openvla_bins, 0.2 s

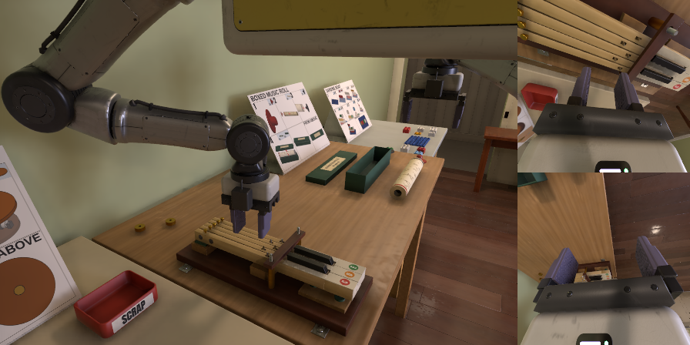R 399 -124 788, 1 93 37, 84 19 -51, 94. L -14 101 647, 2 93 38, 93 13 -35, 40. Camera 455, -1 -93 -37

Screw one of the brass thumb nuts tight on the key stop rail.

128 128 128 128 128 128 255 108 122 147 127 108 120 109
